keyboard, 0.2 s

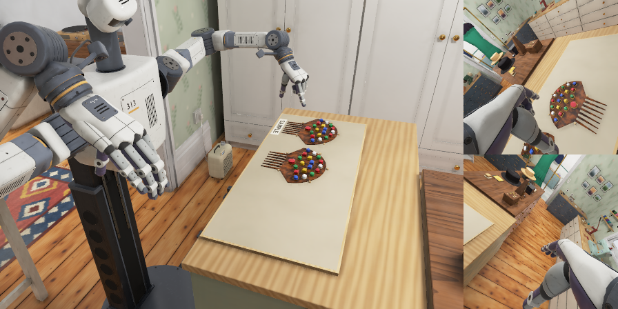R -174 317 469, 0 100 0, 93 0 -38, 96, tips 15 -12 123, 21 106 124, 4 106 125, -13 107 122, -28 104 102. L 206 521 1243, 0 100 0, -61 0 79, 70, tips 15 12 123, 15 -102 125, 6 -43 74, -10 -40 65, -21 -39 60. Base. Camera 759, -2 52 86, 100 4 0

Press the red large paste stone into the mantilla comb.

L> r1 w1
